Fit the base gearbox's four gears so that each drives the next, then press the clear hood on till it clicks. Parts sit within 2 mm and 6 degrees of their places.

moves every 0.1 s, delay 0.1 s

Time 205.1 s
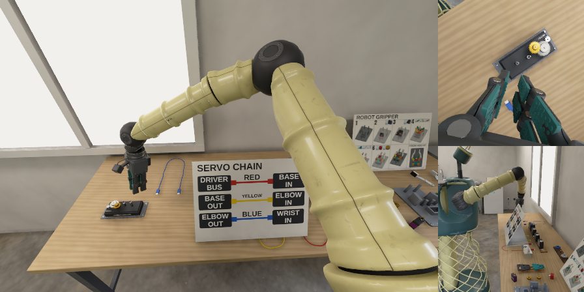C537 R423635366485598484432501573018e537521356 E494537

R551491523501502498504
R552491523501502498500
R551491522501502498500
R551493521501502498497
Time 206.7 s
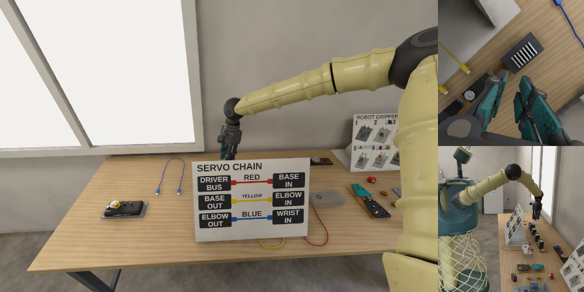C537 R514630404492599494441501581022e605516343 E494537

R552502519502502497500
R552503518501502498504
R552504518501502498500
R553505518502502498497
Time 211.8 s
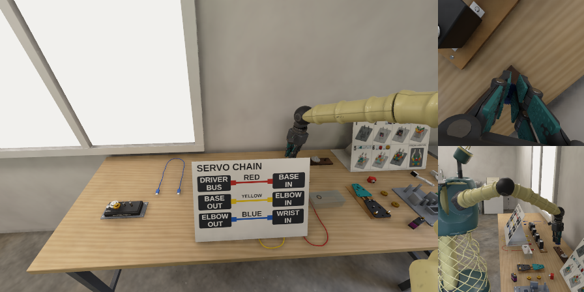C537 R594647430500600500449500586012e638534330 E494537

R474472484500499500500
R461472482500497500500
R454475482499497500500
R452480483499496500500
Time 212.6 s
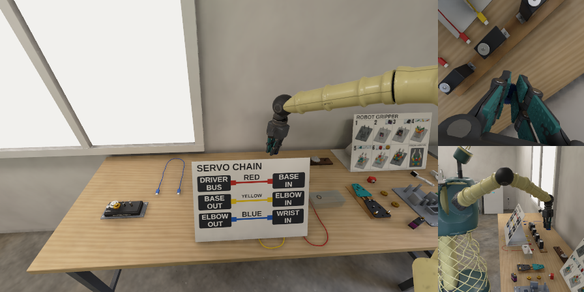C537 R558629416501600501440500580012e627519331 E494537

R447488487500494501500
R446489488500494501500
R446489487499494501500
R447489487500494500500
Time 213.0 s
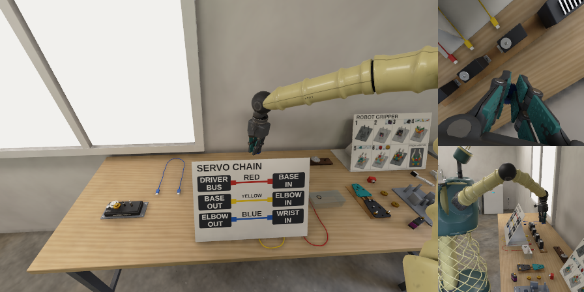C537 R534624410500600500433500574012e615513336 E494537

R448489488500494500500
R447488487500494501500
R447489487500494501500
R447489487500494500500
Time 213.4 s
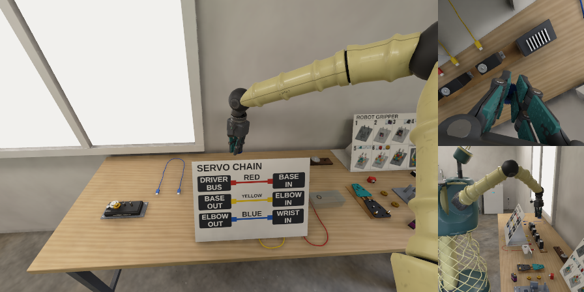C537 R512619404500600501426499568012e601508340 E494537

R446489487500494500500e467496511
R447490488500494501500e468497510
R449490488500494501500e466495508
R447490487500494501500e463495508
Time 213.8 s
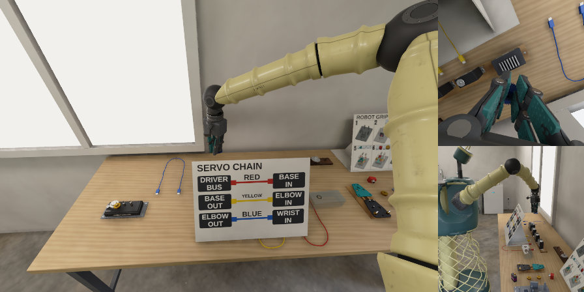C537 R489614398500600501420499561012e585506344 E494537

R447491486500494500500e462496507
R448493485501494500500e462497506
R447494484501494501500
R448495483500494501500
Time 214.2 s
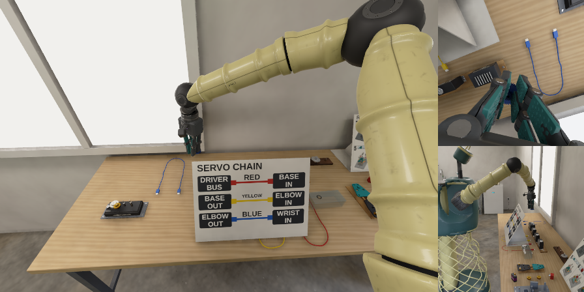C537 R466611392499600501415499553012e568504347 E494537

R449497482500494500500
R449501480500494500500
R449503478500494501500
R451506476500494501500
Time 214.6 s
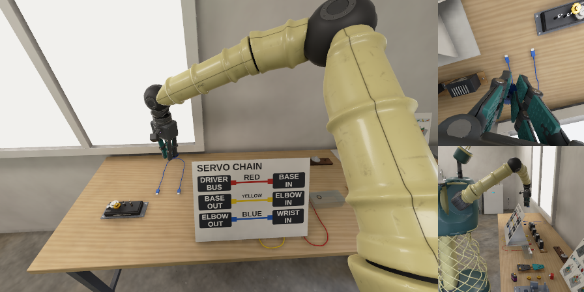C537 R443611383499600501411499545012e550505348 E494537

R453509475501495501500
R455513473501495501500
R458518470500494500500
R461522468500494500500
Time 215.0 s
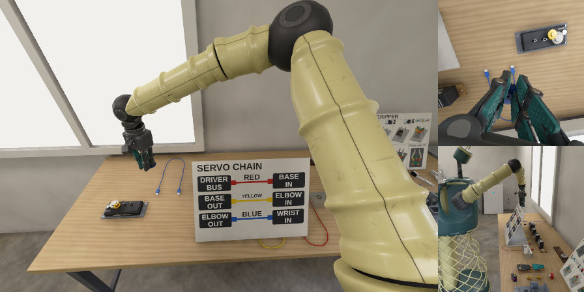C537 R424617370499600501407499537012e532508348 E494537

R464525468500494501500
R466527466500495501500
R467527466500496501500
R468529468
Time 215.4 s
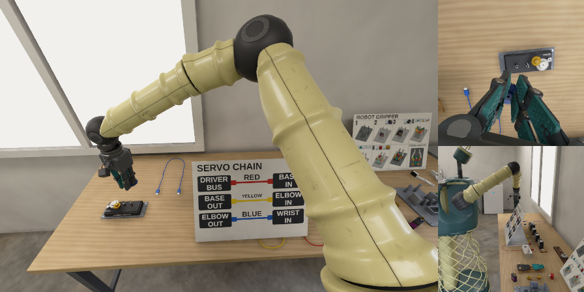C537 R409628355498600501405498530012e516513346 E494537

R472531471500499500500
R480530478500499500500
R489525488
R496515496
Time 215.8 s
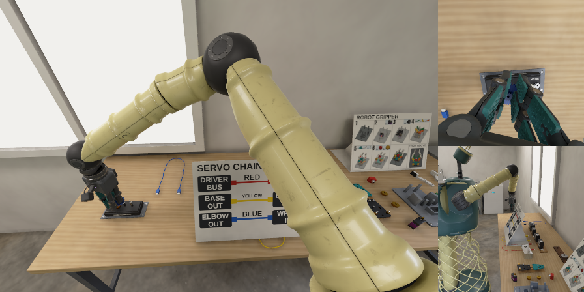C537 R400641346499600501404499529012e504520345 E494537

R499506499
hold
hold
R500500500
hold
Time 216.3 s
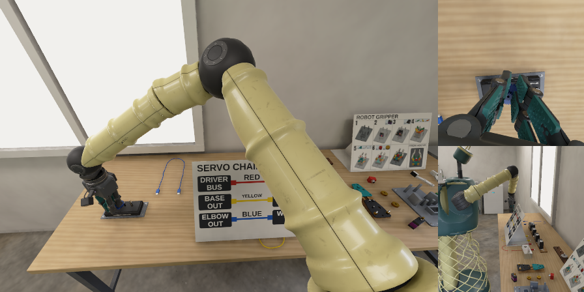C537 R399642345498600501404498529012e503521345 E494537

R501500500
R502501500
hold
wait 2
R500500503
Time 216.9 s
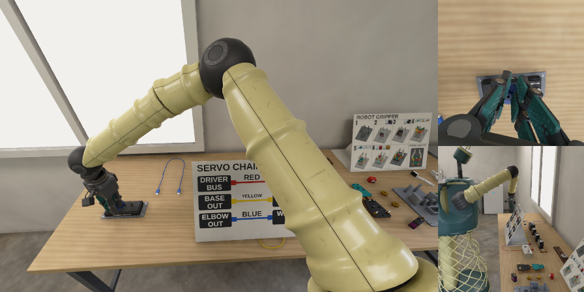C537 R400643346498600501404498529012e504521345 E494537

R500500507
R500501510
R500501512499500501500
R499501512
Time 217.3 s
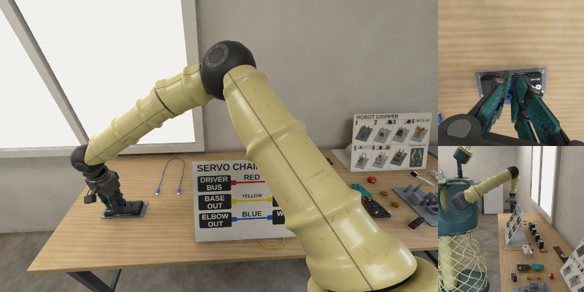C537 R399643350498600500404498529012e505523347 E494537

R500502510
R499503506
R499502503
R500501502
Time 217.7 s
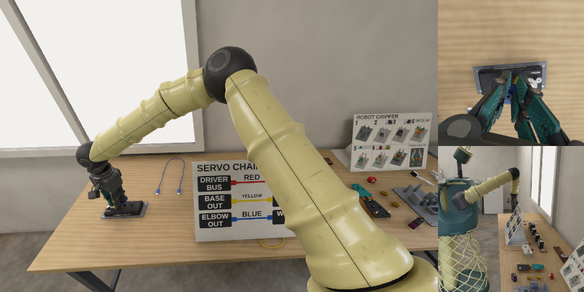C537 R399644353498600500404498529012e505525348 E494537

hold
hold
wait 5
R500500499
R500501498
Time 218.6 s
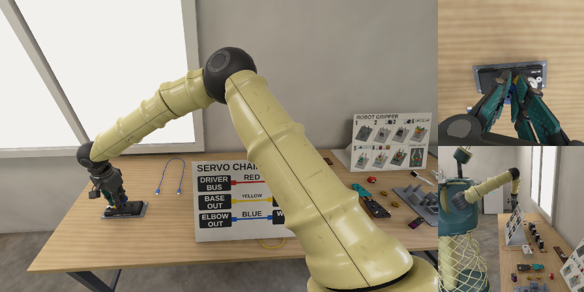C537 R399644353498600500404498529012e505525348 E494537

R500503498
R500505499
R500506500
R500507500
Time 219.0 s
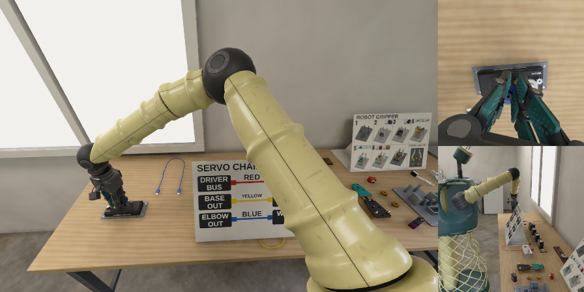C537 R399646352498600500404498529012e505526348 E494537

R500507500
R500506500
hold
R500501500
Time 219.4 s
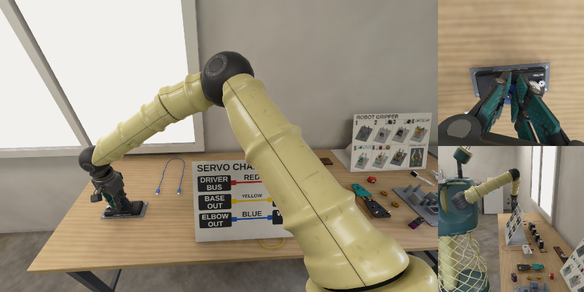C537 R399649352498600500404498529012e504527348 E494537

hold
hold
R500500500500501500514
R500500500500501500508
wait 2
